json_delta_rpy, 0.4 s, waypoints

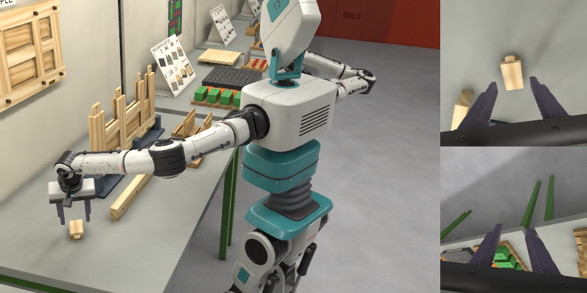R 402 -488 211, 40 -27 -88, 13 96 -23, 47. L 363 637 61, 30 -17 -94, 50 86 0, 64. Base. Camera -750 1237 939, 59 -67 -45, -73 -68 6

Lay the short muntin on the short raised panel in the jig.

{"right": {"position": {"x": 0.6, "y": 0.2, "z": 0.3}, "rotation": {"roll": -0.4, "pitch": 0.0, "yaw": -0.1}}, "left": {"position": {"x": -0.7, "y": 0.4, "z": -26.5}}}
